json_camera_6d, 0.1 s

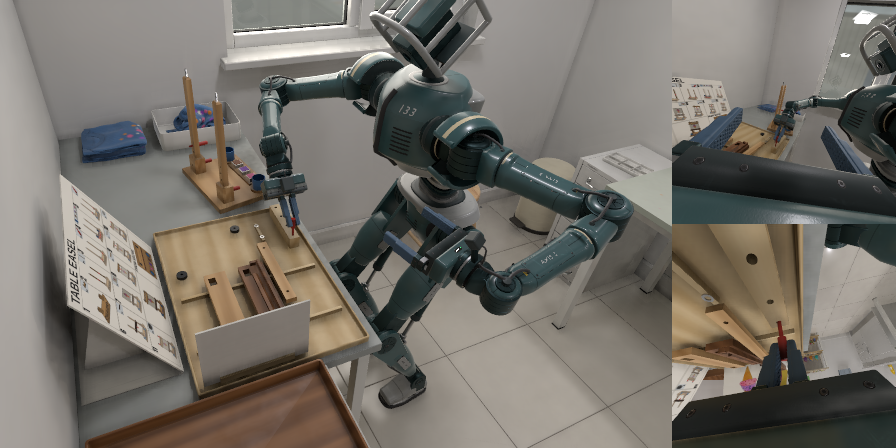R -113 -6 1295, 26 96 -6, 90 -21 38, 10. L 143 4 951, -70 -57 44, 70 -40 59, 110. Base. Camera 876, 6 -79 -61
{"right": {"position": [-0.113, -0.006, 1.295], "rotation": [-0.352, 0.152, 0.924, 0.900, -0.214, 0.378], "gripper": 0.010}, "left": {"position": [0.143, 0.004, 0.951], "rotation": [0.157, -0.720, -0.676, 0.700, -0.402, 0.590], "gripper": 0.110}, "base": [0.000, 0.000, 0.000]}

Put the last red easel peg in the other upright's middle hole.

{"right": {"position": [-0.114, -0.038, 1.279], "rotation": [-0.418, 0.130, 0.899, 0.874, -0.211, 0.437], "gripper": 0.000}, "left": {"position": [0.143, 0.003, 0.950], "rotation": [0.157, -0.720, -0.676, 0.699, -0.402, 0.591], "gripper": 0.110}, "base": [0.000, 0.000, 0.000]}
